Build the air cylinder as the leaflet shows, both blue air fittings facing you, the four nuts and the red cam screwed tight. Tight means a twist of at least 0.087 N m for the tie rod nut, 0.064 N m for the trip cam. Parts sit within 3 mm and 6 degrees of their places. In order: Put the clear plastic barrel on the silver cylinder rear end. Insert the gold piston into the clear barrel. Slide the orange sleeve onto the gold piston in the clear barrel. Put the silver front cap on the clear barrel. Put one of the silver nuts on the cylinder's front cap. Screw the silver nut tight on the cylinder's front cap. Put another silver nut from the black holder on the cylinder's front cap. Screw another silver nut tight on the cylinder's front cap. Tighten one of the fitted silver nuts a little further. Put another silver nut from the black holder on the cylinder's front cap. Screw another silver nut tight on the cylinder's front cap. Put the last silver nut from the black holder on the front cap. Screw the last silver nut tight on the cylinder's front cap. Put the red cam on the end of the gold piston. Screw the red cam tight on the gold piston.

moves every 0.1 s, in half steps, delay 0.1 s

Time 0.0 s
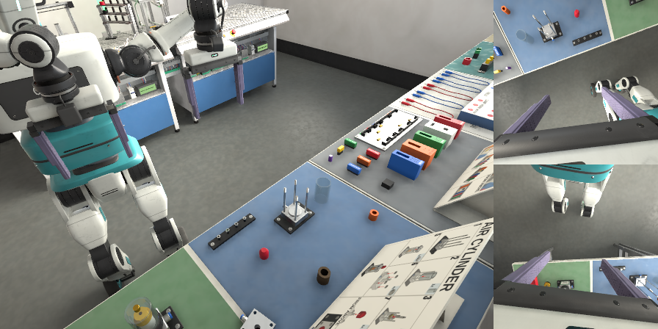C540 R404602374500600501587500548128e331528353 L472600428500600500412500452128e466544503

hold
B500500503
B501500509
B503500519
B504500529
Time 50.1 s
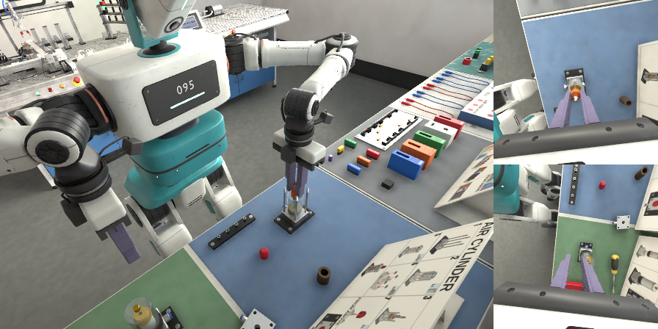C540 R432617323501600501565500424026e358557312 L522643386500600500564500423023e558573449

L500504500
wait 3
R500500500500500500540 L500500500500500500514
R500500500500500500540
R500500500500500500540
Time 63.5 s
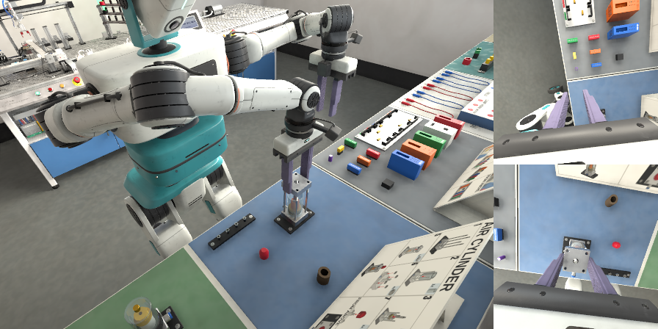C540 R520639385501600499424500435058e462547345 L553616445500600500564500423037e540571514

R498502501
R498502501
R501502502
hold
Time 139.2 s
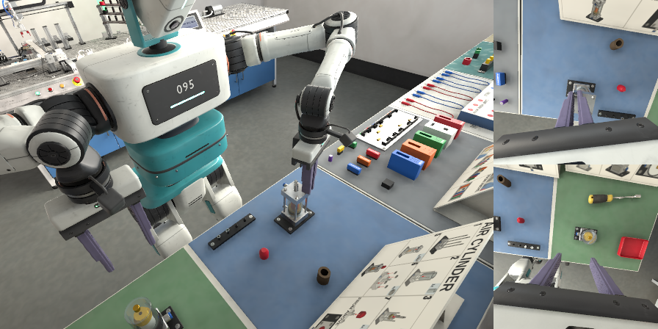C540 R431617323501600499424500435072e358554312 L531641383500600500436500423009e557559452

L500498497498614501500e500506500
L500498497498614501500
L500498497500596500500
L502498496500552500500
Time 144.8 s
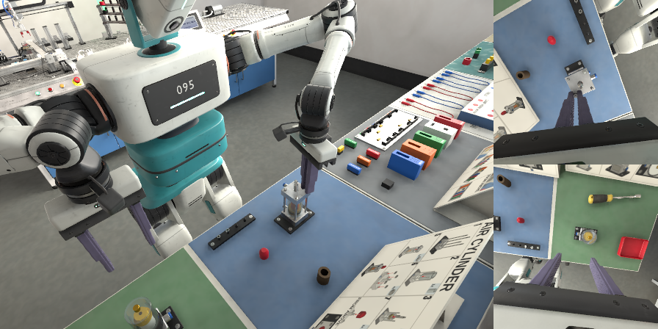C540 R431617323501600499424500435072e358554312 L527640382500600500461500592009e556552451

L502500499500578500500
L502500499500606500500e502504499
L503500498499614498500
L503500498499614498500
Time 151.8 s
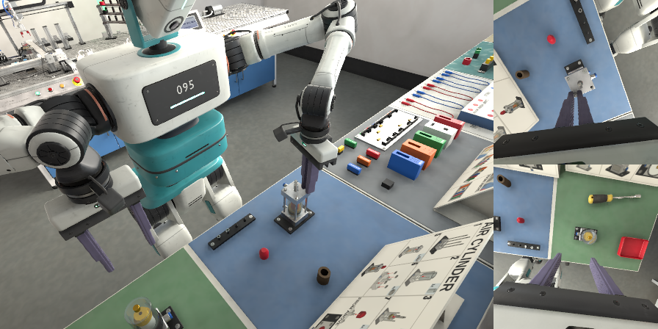C540 R431617323501600499424500435072e358554312 L528640382500600500461500592010e556552451

hold
L500500497500512500500
L500500497500554500500
L500500497500594500500
L499500498498612501500e502506503
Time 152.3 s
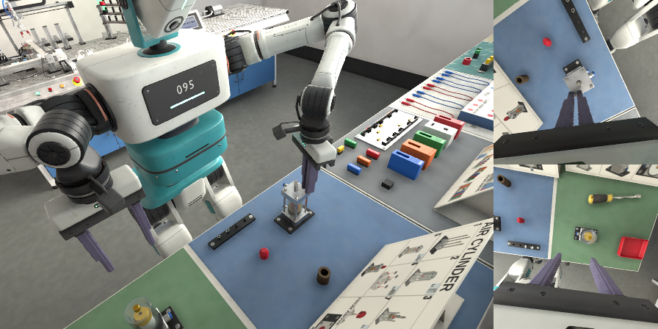C540 R431617323501600499424500435072e358554312 L527640383500600501478499597009e556553450

L499500498498616501500
L499500498498614501500
L499500498500614500500
L499500498500614500500e502506503
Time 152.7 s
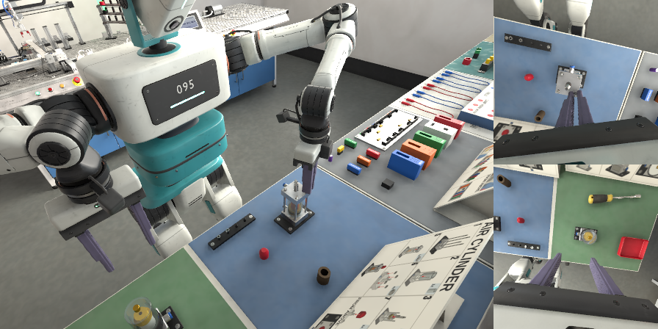C540 R431617323501600499424500435072e358554312 L527641384500600501559500581009e556555451

L500500500498614501500
L500500500498614501500
L500500500500614500500e501504502
L500500500500614500500
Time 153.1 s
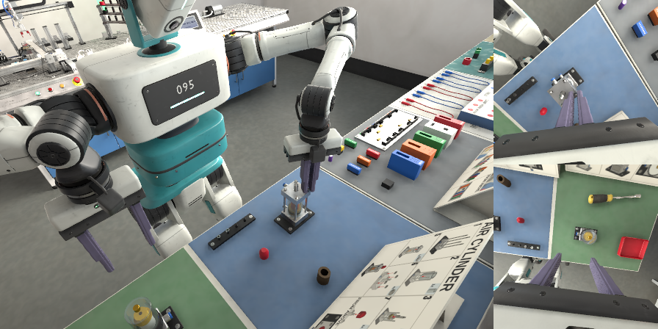C540 R431617323501600499424500435072e358554312 L528641385500600500600500506009e557557451

L500500500500614500500
L500500500500614500500
L500500500500614500500e501504502
L500500500500614500500
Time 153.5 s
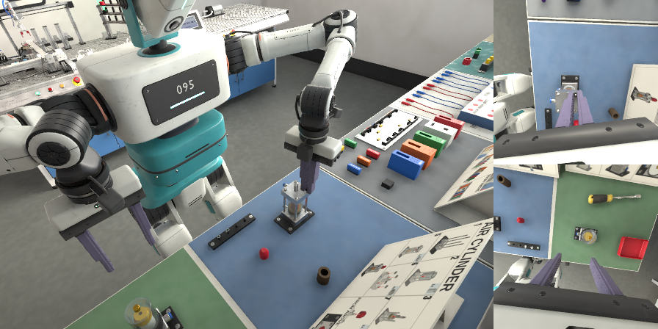C540 R431617323501600499424500435072e358554312 L530641385500600500569500428009e557559452

L502500499500608500500
L502500499500584500500
L502500499500560500500
L502500499500550500500e500498500
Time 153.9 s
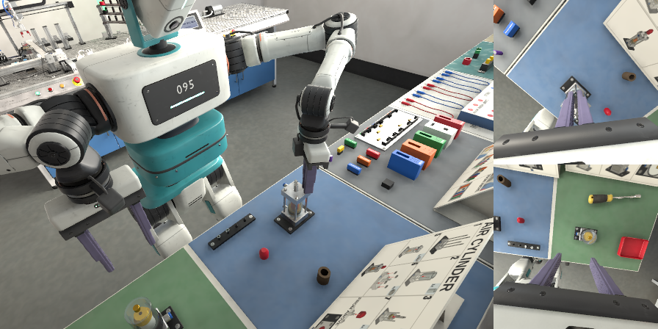C540 R431617323501600499424500435072e358554312 L531641384500600500499500400009e558560452

L502500499499546498500
L502500499499534498500
L502500499500522500500
L502500499500516500500
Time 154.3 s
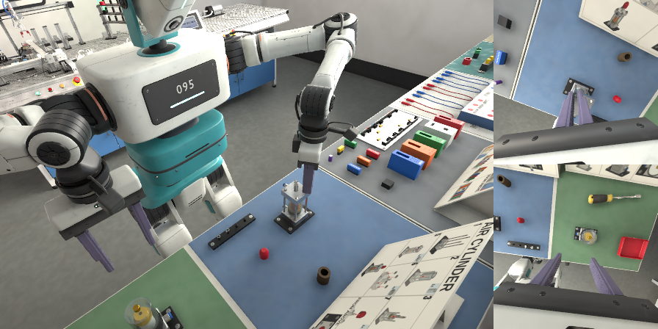C540 R431617323501600499424500435072e358554312 L531641384500600500467500406009e558560452

L500500500500496500500
hold
hold
hold
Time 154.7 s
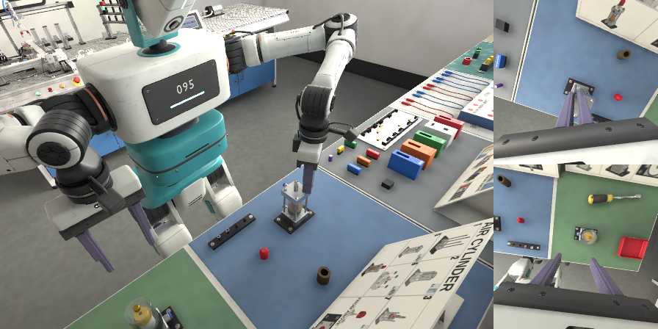C540 R431617323501600499424500435072e358554312 L531641384500600500465500406009e558560452

hold
L500500500500518500500
L500500500500538500500
L500500500500544500500
L500500500500542500500
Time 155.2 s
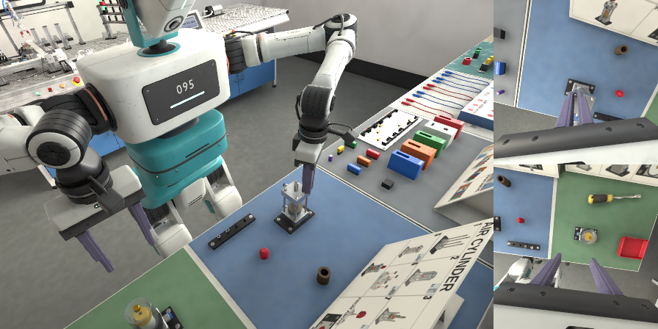C540 R431617323501600499424500435072e358554312 L531641383500600500452500412009e558561452

L500500500500536500500
L502500499500528500500
L500502497500516500500
hold
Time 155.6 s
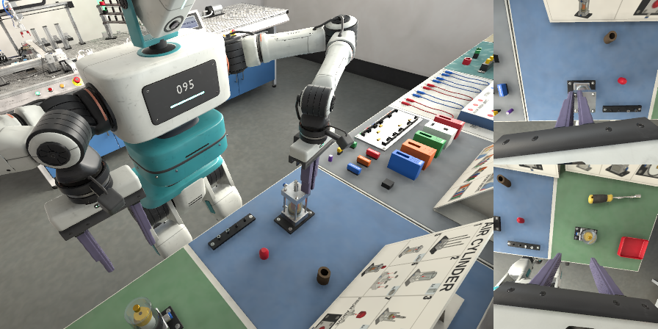C540 R431617323501600499424500435072e358554312 L531641383500600500430500428010e558562452

hold
L499500498500500500515
L499500498500500500507
hold
hold
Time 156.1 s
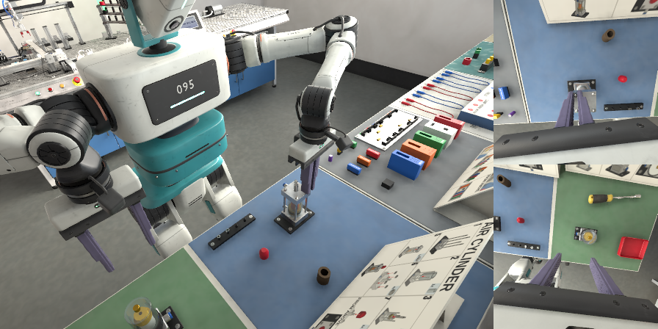C540 R431617323501600499424500435072e358554312 L531641383500600501429500430012e558562452

L500498500
L501484502
L501466502
L500452500499496498500e496472508
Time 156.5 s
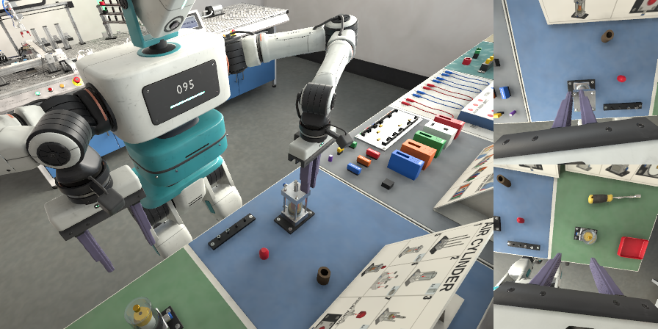C540 R431617323501600499424500435072e358554312 L531638383500600501429500430017e558561452

L497450500500490500500e495472504
L491466502500474500500e496480501
L486488501500458500500e498488497
L478498502500440500500e497490493
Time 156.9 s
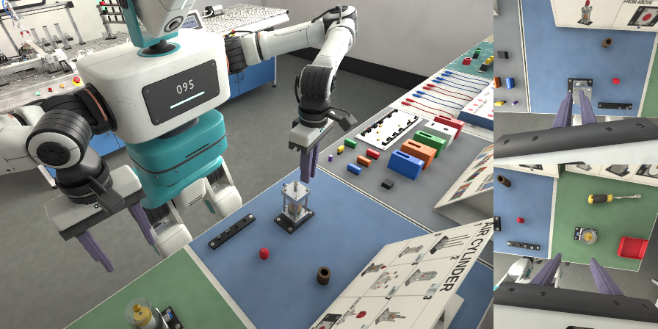C540 R431617323501600499424500435072e358554312 L530630383500600500440500420017e557556453

L474498503500422500500e497488493
L471500502500410500500e495486491
L468502502500406500500e494486487
L468502502498404501500e493484488
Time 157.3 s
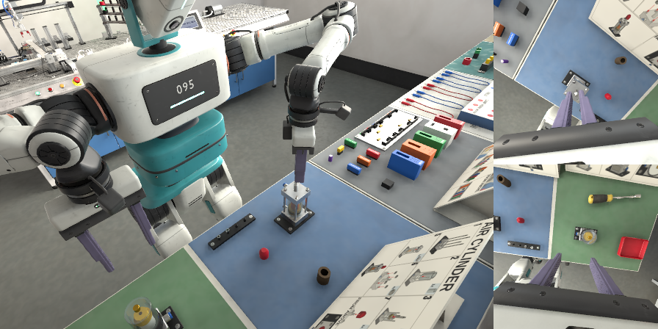C540 R431617323501600499424500435072e358554312 L524630385501600500496500400017e556553451

L468502502498406501500
L473502504501418502500
L477502503501432502500
L483510501500452500500
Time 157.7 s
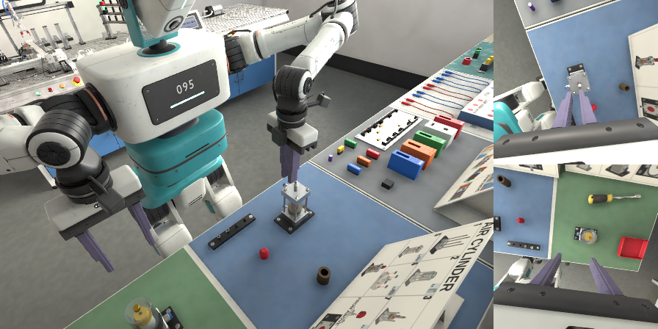C540 R431617323501600499424500435072e358554312 L517630387500600500558500419017e555550448

L487520500500470500500
L494528499498484501500
L500530500
L502520499500500500500
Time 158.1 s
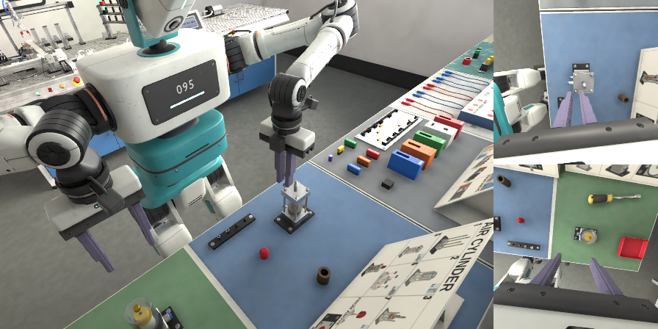C540 R431617323501600499424500435072e358554312 L514635387500600500574500432017e555551446

L500508500
hold
L500500500
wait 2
L500508500
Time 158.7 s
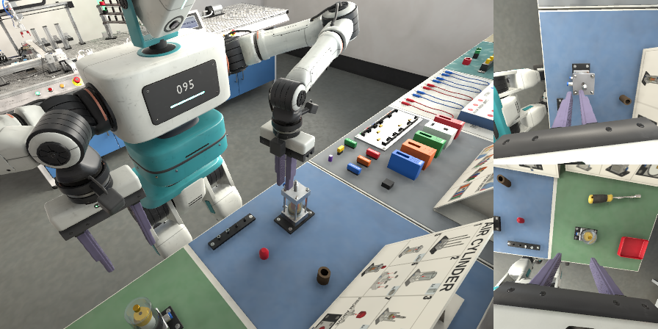C540 R431617323501600499424500435072e358554312 L514637387500600500573500432017e555552445

L500514500
L498518501
L498518501
L498512501e500496500
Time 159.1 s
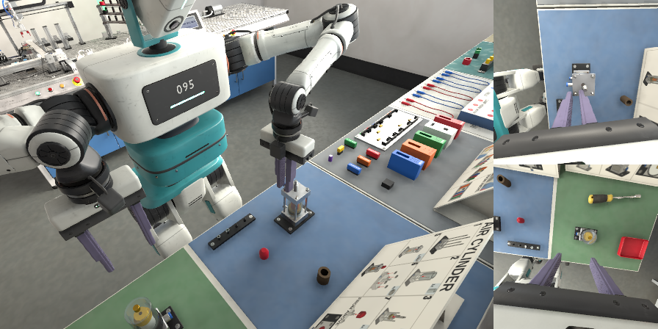C540 R431617323501600499424500435072e358554312 L514639387500600500573500432017e555554445

Le499494498
L500500500
L500502500
hold
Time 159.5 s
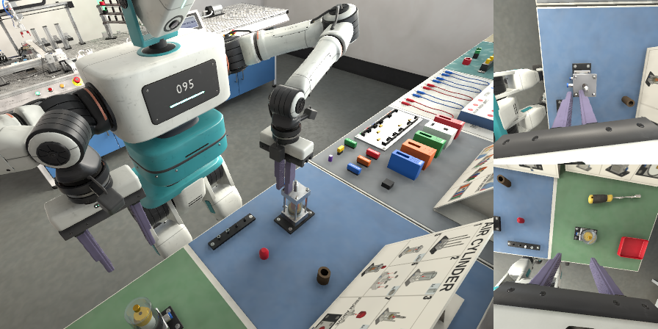C540 R431617323501600499424500435072e358554312 L514641387500600500573500432017e555553444

hold
hold
L500500500500500500483
hold
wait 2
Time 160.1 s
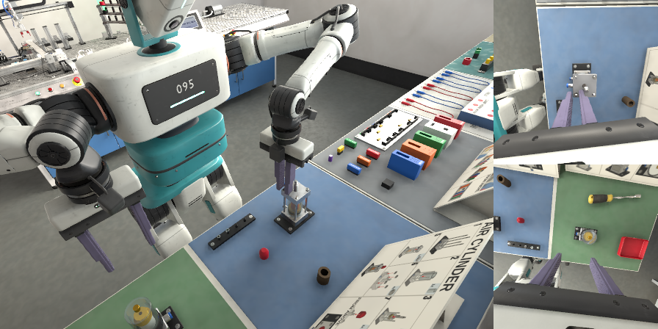C540 R431617323501600499424500435072e358554312 L514641387500600500573500432016e555554444

hold
hold
L498500501500512500500
L498500501500532500500
L498498501500546500500
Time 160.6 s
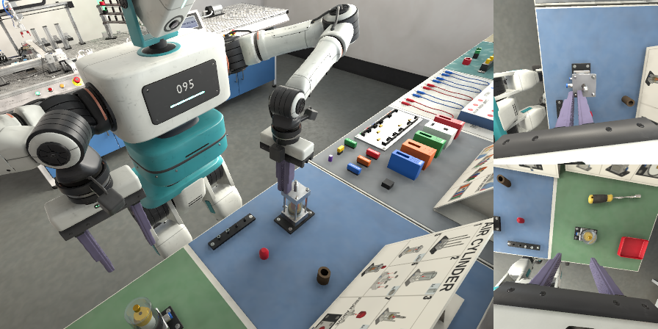C540 R431617323501600499424500435072e358554312 L514641387500600500571500430009e555554444

L498500501500550500500
L500500500500496500500
hold
hold
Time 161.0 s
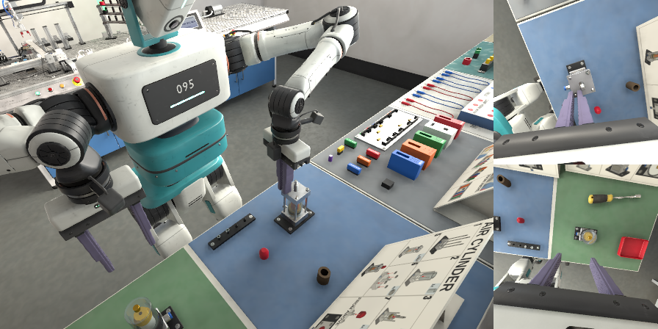C540 R431617323501600499424500435072e358554312 L515641387500600500556499417009e555555445

hold
hold
L500500500500518500500
L500500500500538500500
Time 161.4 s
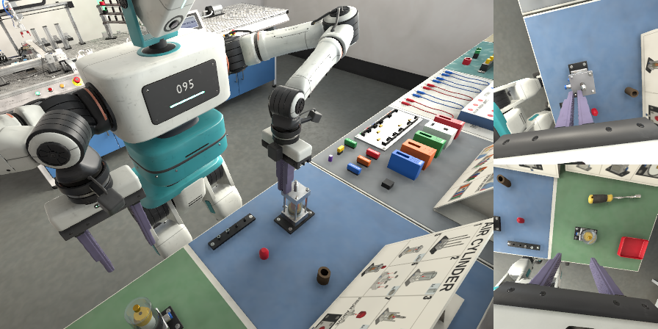C540 R431617323501600499424500435072e358554312 L515641387500600500558500419009e555555444

L500498500500544500500
L500498500500542500500
L500498500500536500500e499498498
L500498500500528500500
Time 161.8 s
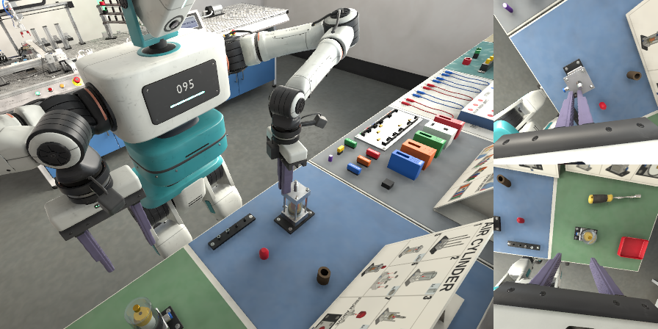C540 R431617323501600499424500435072e358554312 L515641386500600500530500405010e556556445

L502498499500516500500
hold
hold
L500500500499516498500
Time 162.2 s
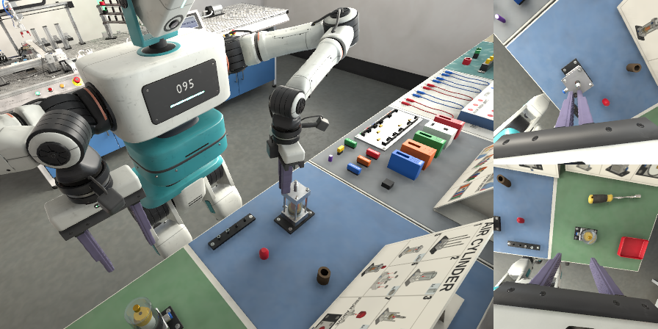C540 R431617323501600499424500435072e358554312 L515641386500600500521500402010e556556445

L500500500499530498500
L500500500500530500500
L499500498500522500500
L499500498500512500500
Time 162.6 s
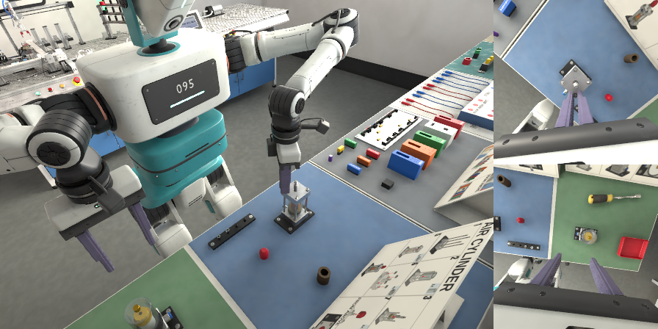C540 R431617323501600499424500435072e358554312 L515641386500600500503500400010e556556445

hold
hold
L499500498498500501514
L499500498498500501509
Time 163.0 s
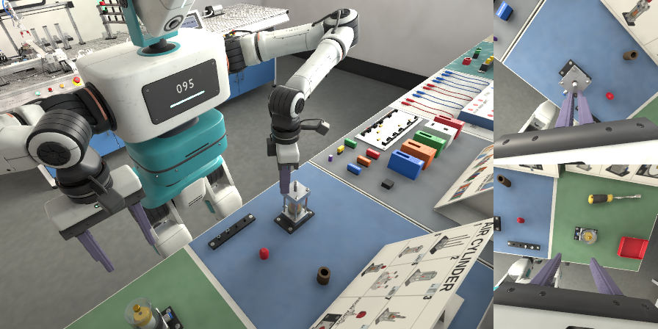C540 R431617323501600499424500435072e358554312 L515641386500600500500500400010e556556444

hold
hold
hold
hold
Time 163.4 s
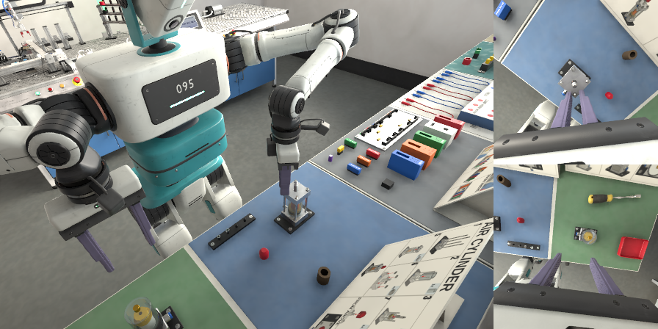C540 R431617323501600499424500435072e358554312 L515641385500600499500499400019e556556445

L501498502
L502484499
L502468499
L499452498500498500500
L496444498502494499500e491466502
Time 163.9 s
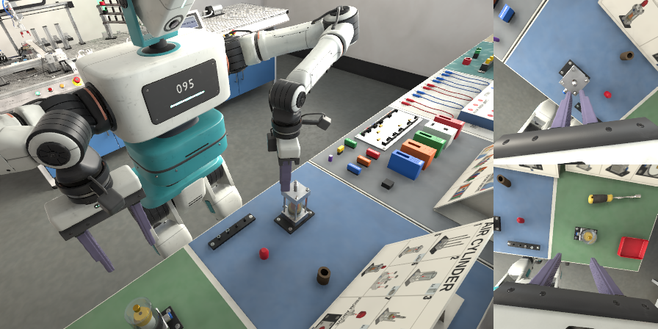C540 R431617323501600499424500435072e358554312 L515636385500600499500499400019e556555446

L481458492502484499500e489470486
L462480487500470500500e485478468
L442494482500454500500e480478452
L430498479500442500500e471476438
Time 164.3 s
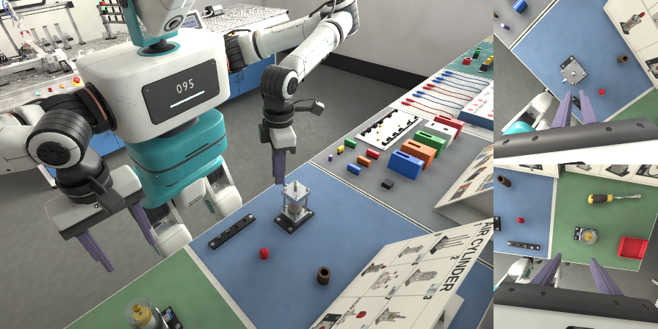C540 R431617323501600499424500435072e358554312 L509628384500600499517499402019e553549443

L412500476500428500500e460472427
L400502475498416501500e448472419
L399506470498414501500e439472418
L407514470498420501500e435478422
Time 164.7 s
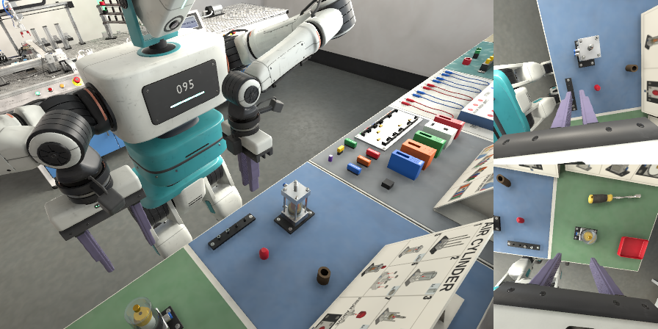C540 R431617323501600499424500435072e358554312 L489629379501600500568499426019e544543427

L424536479500436503500e443494435
L443560487500454503500e456514445
L465586492498472501500
L483602495498486501500
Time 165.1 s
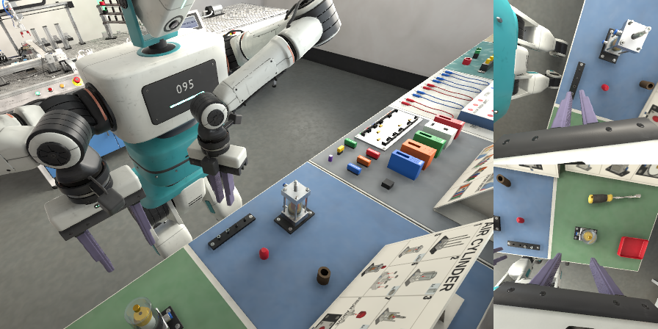C540 R431617323501600499424500435072e358554312 L474636375501600500591500460019e531541411

L495602497
L499592496
L500568497
L500544497
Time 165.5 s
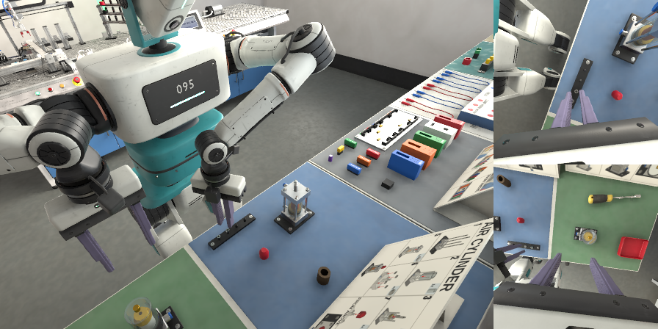C540 R431617323501600499424500435072e358554312 L471660374500600501594500465019e528553403

L502530499
L503522500
L502512499
L500506500
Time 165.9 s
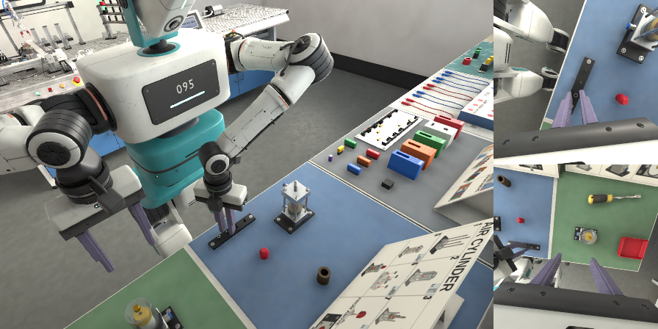C540 R431617323501600499424500435072e358554312 L471666374500600500594500465019e527558401

hold
hold
hold
L500500500500500500481
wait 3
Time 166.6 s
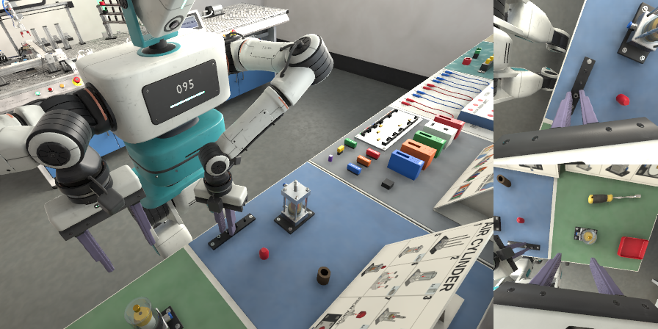C540 R431617323501600499424500435072e358554312 L471667374500600500594500465019e527558400

hold
hold
L500496500
L500486500
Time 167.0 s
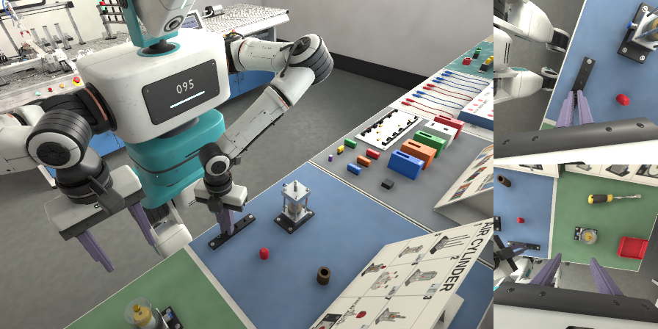C540 R431617323501600499424500435072e358554312 L471667374500600500594500465009e527558400

L502474499500494500500
L502466499500486500500
L503454500500474500500
L502438503502458499500
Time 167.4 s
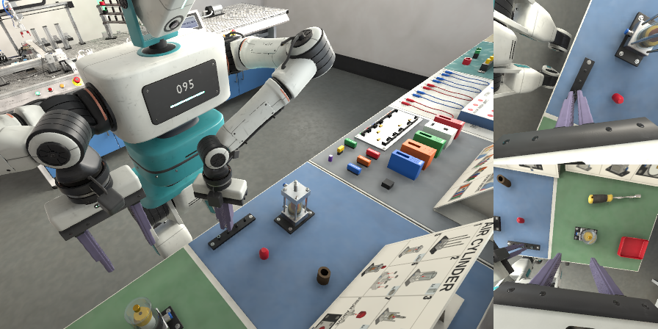C540 R431617323501600499424500435072e358554312 L471661374500600500596500472009e528555402

L503418500502442499500e502442524
L506398498500430500500e502430534
L514394499500420500500
L526406500501412502500
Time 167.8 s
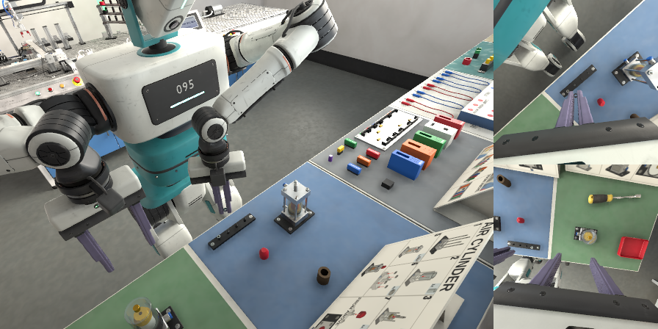C540 R431617323501600499424500435072e358554312 L471644374500600499599500512009e529543408

L547434504503408500500
L575466507502406499500
L592488509500404500500
L597498509500404500500
